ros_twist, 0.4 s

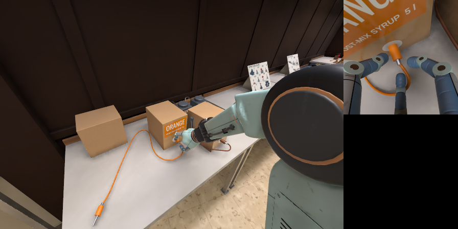R 483 -73 68, 63 12 -77, -55 -63 -55, 33, tips 0 -32 150, 18 10 146, -18 11 147. Base. Camera 64 174 564, 76 -34 -55, -41 -91 0

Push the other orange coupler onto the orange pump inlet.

twist: {linear: {x: -0.054, y: -0.010, z: 0.062}, angular: {x: 0.00, y: 0.00, z: 0.00}}
gripper: {position: 0.026}
thumb: {thumb_x: 0.000, thumb_y: 0.031, thumb_z: -0.010}
index: {index_x: 0.000, index_y: 0.000, index_z: 0.000}
middle: {middle_x: 0.000, middle_y: 0.000, middle_z: 0.000}
cmd_vel: {linear: {x: 0.000, y: 0.000}, angular: {z: 0.000}}
